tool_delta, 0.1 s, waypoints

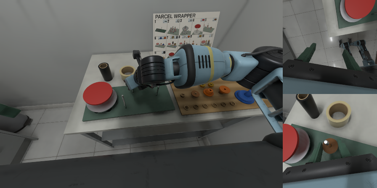R -45 346 319, -38 78 51, 80 0 60, 43. L -343 200 106, 3 99 10, 95 0 -31, 80. Base. Head -5 54. Camera 441, 0 81 58, 100 0 0

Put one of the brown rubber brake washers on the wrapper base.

R495500506500500500493 L500500501500500500500 B500500500 E500498
